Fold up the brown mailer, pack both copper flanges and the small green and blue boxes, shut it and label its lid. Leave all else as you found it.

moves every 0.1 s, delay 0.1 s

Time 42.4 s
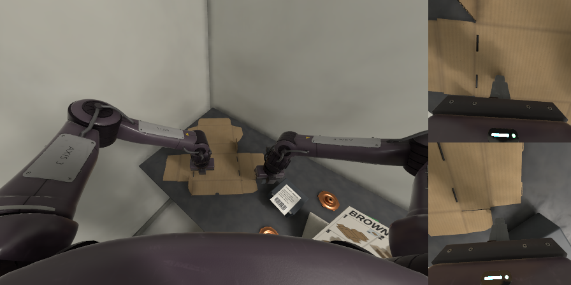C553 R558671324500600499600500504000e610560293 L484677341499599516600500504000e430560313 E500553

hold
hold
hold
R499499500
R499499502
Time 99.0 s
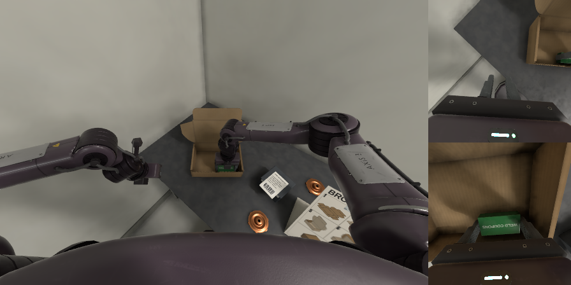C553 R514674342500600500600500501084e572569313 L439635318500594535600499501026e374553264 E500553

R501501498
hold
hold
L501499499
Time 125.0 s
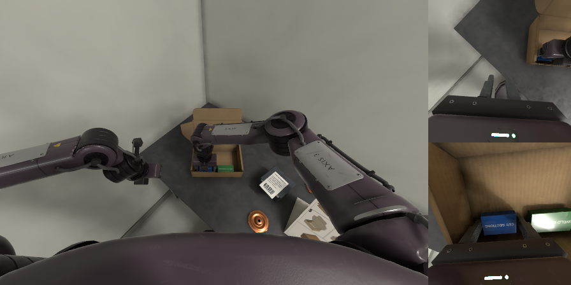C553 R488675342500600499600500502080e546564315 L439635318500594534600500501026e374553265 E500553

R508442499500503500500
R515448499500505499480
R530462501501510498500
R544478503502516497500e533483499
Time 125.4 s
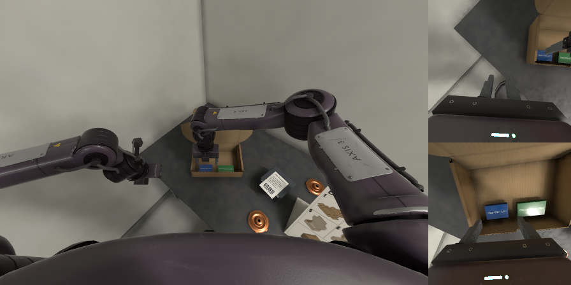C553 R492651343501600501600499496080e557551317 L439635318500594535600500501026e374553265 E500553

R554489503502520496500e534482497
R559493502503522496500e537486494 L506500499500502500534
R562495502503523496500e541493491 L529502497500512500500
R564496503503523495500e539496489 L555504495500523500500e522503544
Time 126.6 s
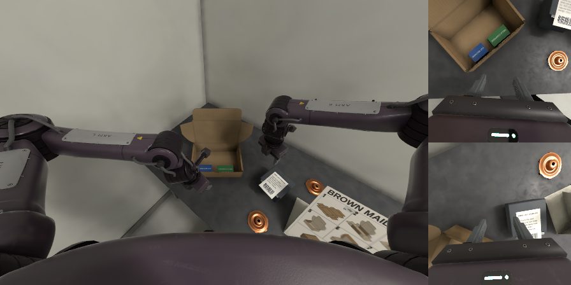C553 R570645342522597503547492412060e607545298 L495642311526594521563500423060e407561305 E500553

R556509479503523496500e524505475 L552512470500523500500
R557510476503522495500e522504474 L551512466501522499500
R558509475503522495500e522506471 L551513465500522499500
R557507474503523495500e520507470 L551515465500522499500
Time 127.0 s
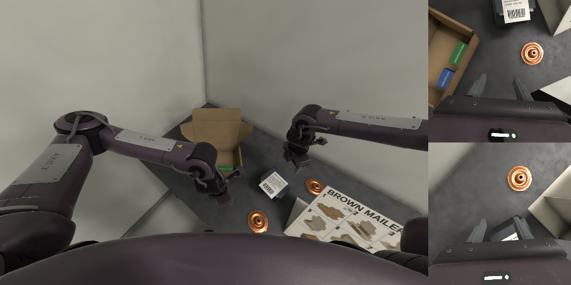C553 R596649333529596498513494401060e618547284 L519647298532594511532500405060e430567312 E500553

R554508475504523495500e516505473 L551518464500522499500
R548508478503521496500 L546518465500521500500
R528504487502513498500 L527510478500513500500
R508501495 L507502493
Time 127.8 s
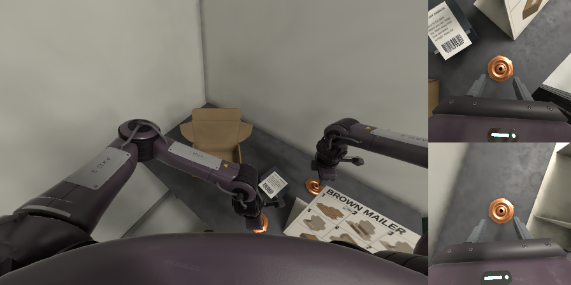C553 R619653324533594493479500402060e624549274 L541655283534594500500500400060e451573311 E500553

L501500498
L500500499
R498499499
hold
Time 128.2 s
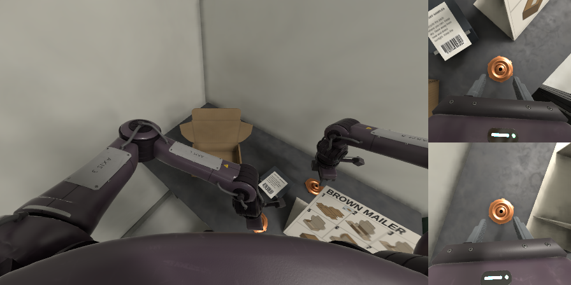C553 R619654324533594493479500402060e624549274 L541656283534594500500500400060e450573311 E500553

hold
hold
R506516495 L504514497
R512533492 L508530496
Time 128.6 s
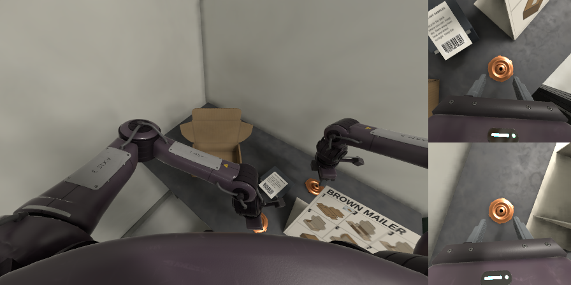C553 R619655324533594493479500402060e624550274 L542656283534594500500500400060e451574311 E500553

R514539492e497518504 L512535497
R512535495e497519504 L513533498
R508526496e497515504 L510525498
R503515498 L504515498
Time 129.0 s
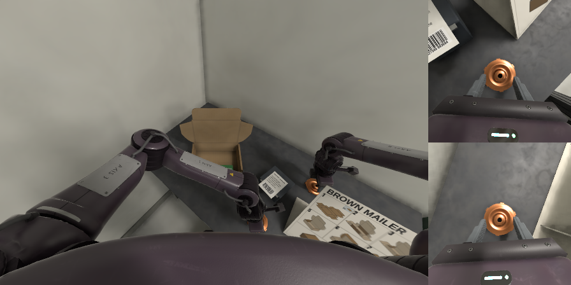C553 R625671321533594492479499402060e622557276 L547671282534594500500500400060e457581307 E500553

R500506499 L500507498
hold
hold
R500499499500500500460 L500500499500500500460
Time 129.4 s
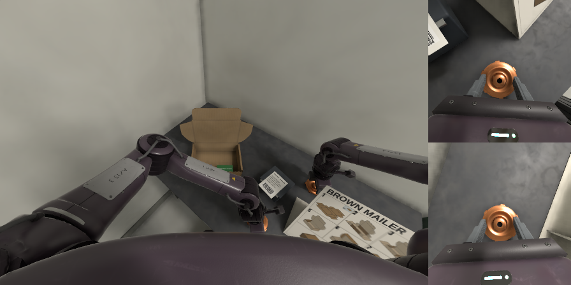C553 R626674322533594493479500402060e623557276 L548674282534594500500500400060e458582307 E500553

R500499499500500500460 L500500499500500500460
R500499499500500500460 L500500499500500499460
hold
R499499499500500500460
R499499499500500500464 L499500500500500500460
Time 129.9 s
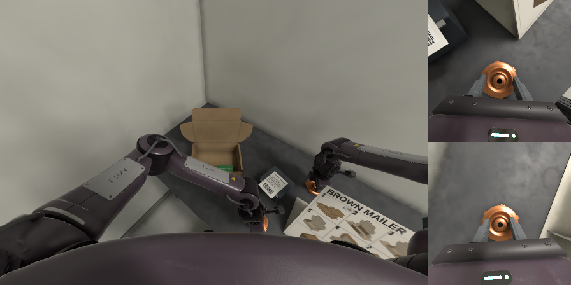C553 R626674322533594493479500402031e623557276 L548674282535594500500500400045e457582307 E500553

L498500500500500500462
hold
R499498499 L498498499
R499489499 L498489499
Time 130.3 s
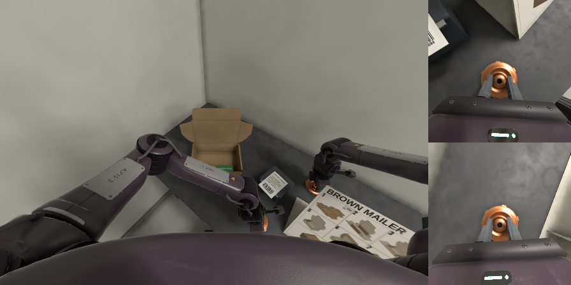C553 R626674322533594493479500402030e623557276 L548674282535594500500500400030e457582307 E500553

R499478499 L498477499
R498468499 L498468500
R498461499 L499462500
R500457499 L500458500
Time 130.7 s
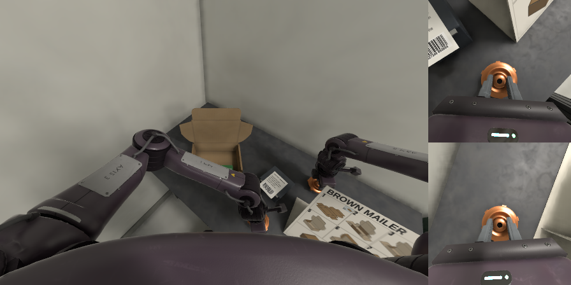C553 R626663321533594493479500402030e625553270 L547663283535594500500500400030e455576309 E500553

R501458500 L499459499
R500474499 L499475499
R499491499 L499492500
hold
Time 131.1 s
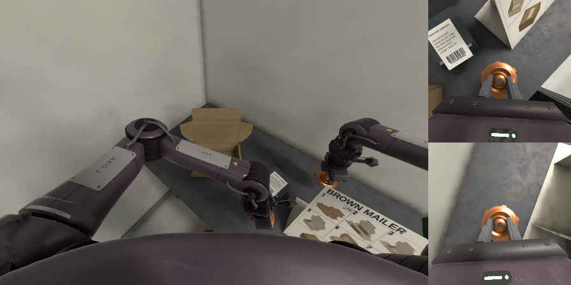C553 R626650322533594493479500402030e627551266 L547650283535594500500500400030e455571311 E500553

L499499499
L499499498
hold
R498498498
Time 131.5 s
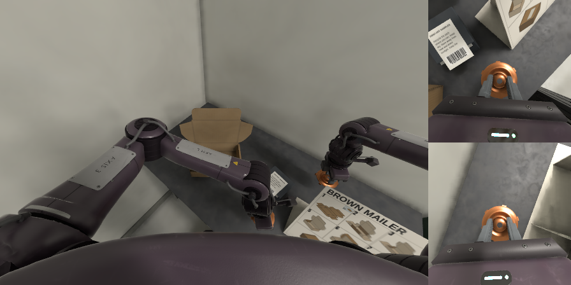C553 R626650322533594493479500402030e627551266 L547650283535594500500500400030e456571311 E500553

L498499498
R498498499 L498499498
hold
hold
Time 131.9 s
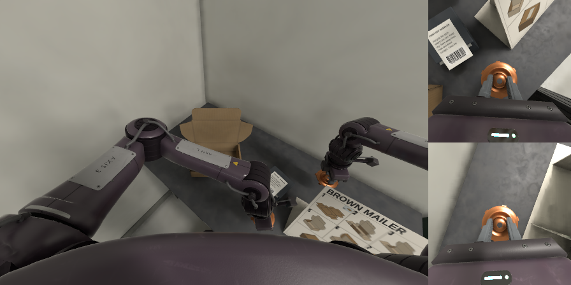C553 R626650322533594493479500402030e627551266 L547650282535594500500500400030e455571311 E500553

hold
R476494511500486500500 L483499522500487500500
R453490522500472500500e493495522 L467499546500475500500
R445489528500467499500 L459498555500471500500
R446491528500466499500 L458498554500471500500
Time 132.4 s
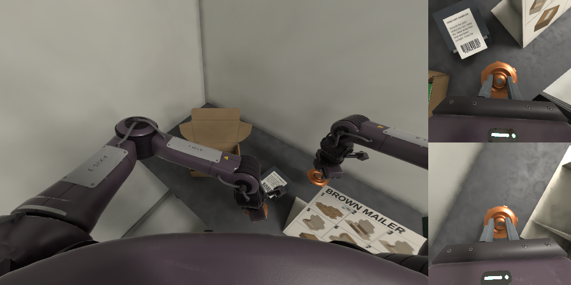C553 R612647328534594502506500400006e623550274 L537650296534594508524500403030e441570313 E500553

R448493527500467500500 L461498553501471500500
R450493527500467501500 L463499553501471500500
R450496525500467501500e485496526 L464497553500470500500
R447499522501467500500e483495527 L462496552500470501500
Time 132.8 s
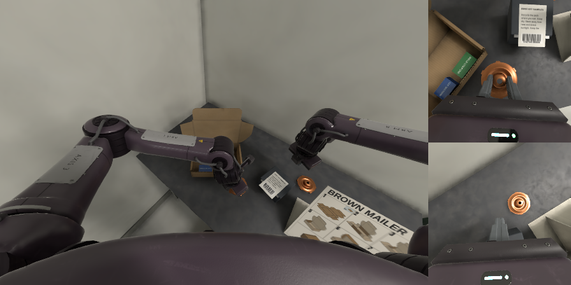C553 R591644340528594518555499417000e619548284 L520649320527594522565499424030e428569311 E500553

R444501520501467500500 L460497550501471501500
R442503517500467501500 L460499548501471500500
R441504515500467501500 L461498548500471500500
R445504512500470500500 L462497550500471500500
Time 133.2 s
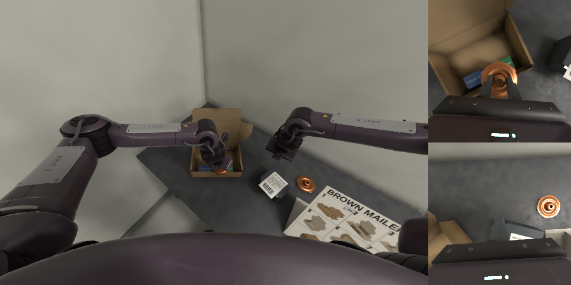C553 R566646349516594530589499454000e611548294 L503649342514594531592500460030e421568309 E500553

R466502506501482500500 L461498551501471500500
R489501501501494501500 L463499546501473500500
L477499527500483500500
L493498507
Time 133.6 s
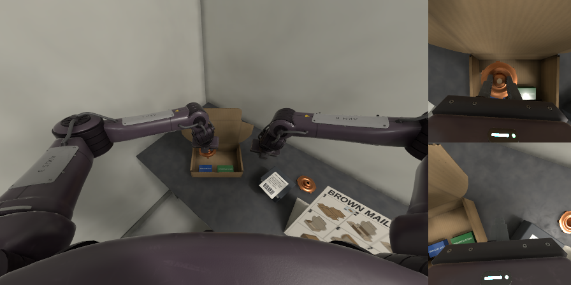C553 R554647351508594533597500476000e608549297 L487649363500594534600499501030e421567309 E500553

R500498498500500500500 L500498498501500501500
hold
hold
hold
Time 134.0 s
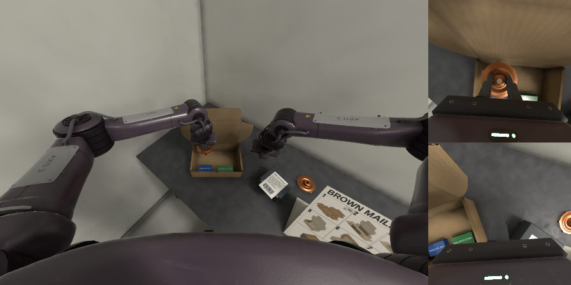C553 R554647351508594533597500476000e607549297 L486649363499594535600500502030e421567309 E500553

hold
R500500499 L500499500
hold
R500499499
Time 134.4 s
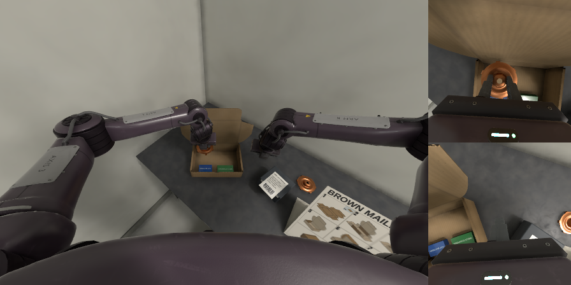C553 R554647351508594533597500476000e608549297 L486649364499594534600500502030e421567309 E500553

hold
hold
R518501491500514500540e503498498 L498519496
R536503483500527500540 L497539494
R542504480500531500540 L498547494
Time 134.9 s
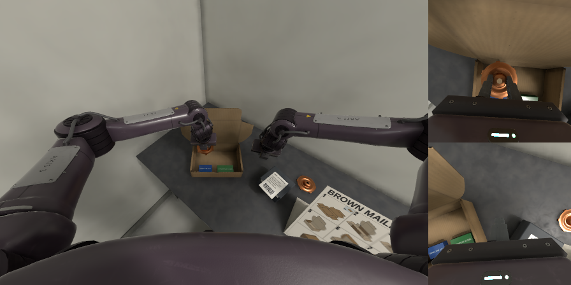C553 R560648349513594531593500462000e610549294 L486655363499594534600500502030e422571308 E500553

R543503480500532500540 L500544496
R542503480500532499540 L500533497
R541503479500532499540 L500519498
R540503479500531500531 L500507498
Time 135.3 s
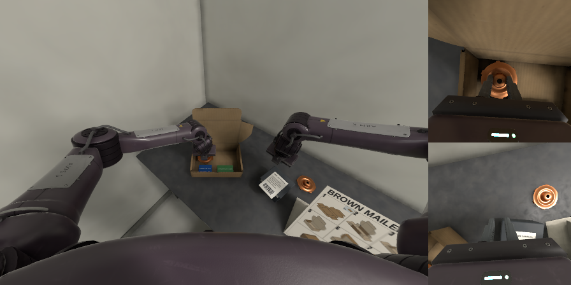C553 R578649341526594522564500423036e615551288 L485672362499594534600501502030e424577307 E500553

R541504479500531500500 L499501498
R540504479500532499500
R540504480499532499500e507501491
R539504480499531500500e507498490
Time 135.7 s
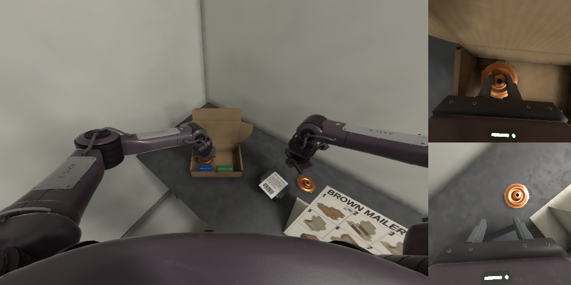C553 R597651333533594507520500402059e620552281 L486673362499594535600500502030e424578307 E500553

R535503481500529500500 L499499499500500500517
R521501487500518499500
hold
hold
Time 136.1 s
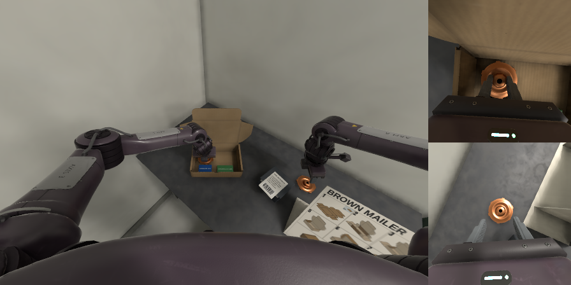C553 R609653327534594495486500401059e622552278 L486673362499594534600500502030e423578307 E500553

hold
R499499499
hold
hold
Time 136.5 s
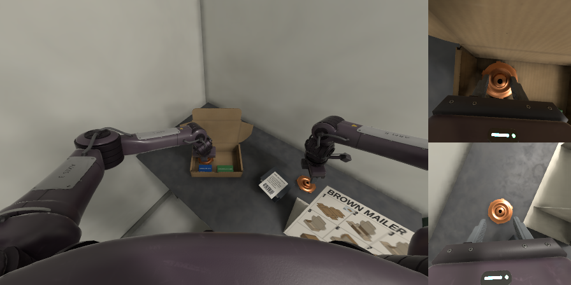C553 R610653327534594495486500401059e622552278 L486673362499594534600500502047e424578307 E500553

hold
hold
hold
hold
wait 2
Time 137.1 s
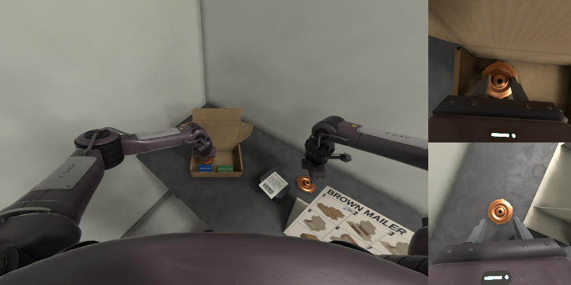C553 R610653327534594495486499401059e622552278 L486673362499594534600500502047e424578307 E500553

hold
R504516498 L499476499
R510533496 L498452499e491477506
R513540495 L494444497
R513539496 L488449492499500500500
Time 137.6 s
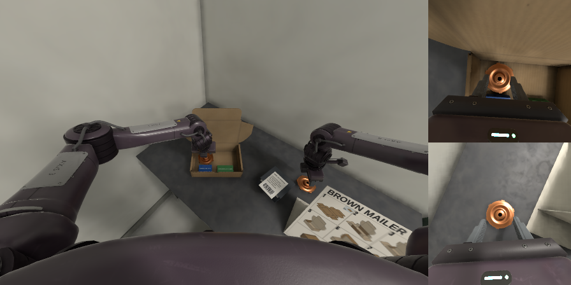C553 R614665326534594494486499401059e621556279 L485657362499594535600500502047e420570308 E500553

R509528497 L473464485498500500500
R505515497501500501460 L462481481497500500500
R501505498501500500460 L472493486
R500500499501500500460 L489497494
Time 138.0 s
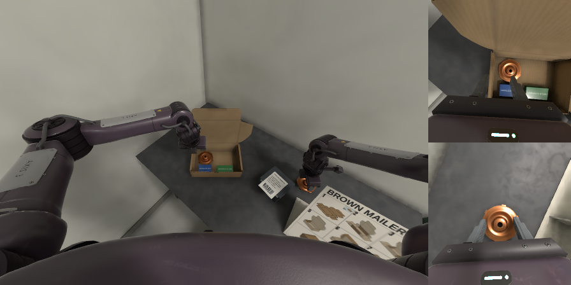C553 R617674325534594495486500401059e621559280 L473647356500595532600500502047e408565304 E500553

L499499498499500500500
R501500499
R500500499500500500460 L500500500
R499500498500500500464
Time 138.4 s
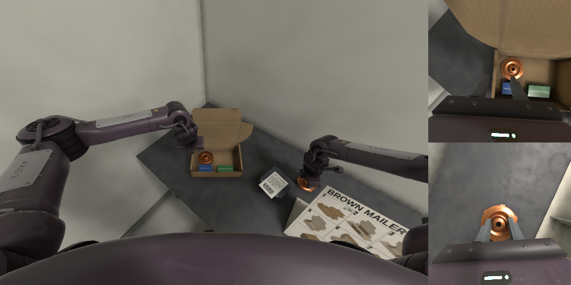C553 R617674326533594495486500401030e621559280 L473647355500595531600500502047e407565304 E500553

hold
R499498498
R499489499
R500476500
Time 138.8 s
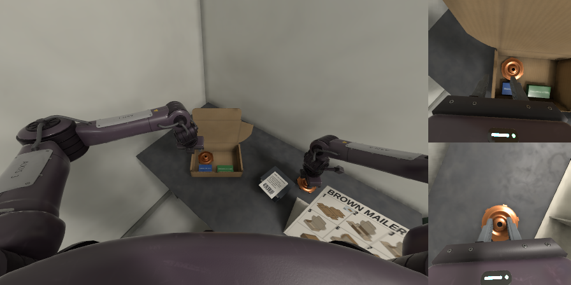C553 R617672325533594495486500401029e621558279 L473647355500595531600500502047e407565304 E500553

R499465501
R498458502e504486494
R498455500e504485493
R499457497e504487491
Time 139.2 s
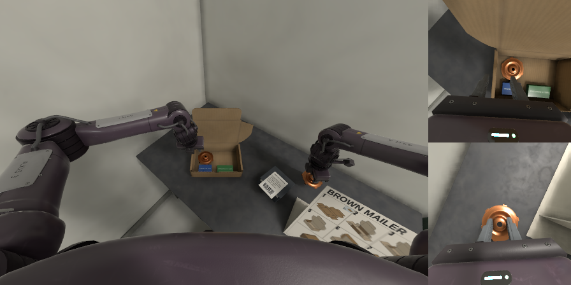C553 R617655326533594496486500401029e624552274 L473647355500595531600500502047e407565304 E500553

R500473497
hold
hold
hold
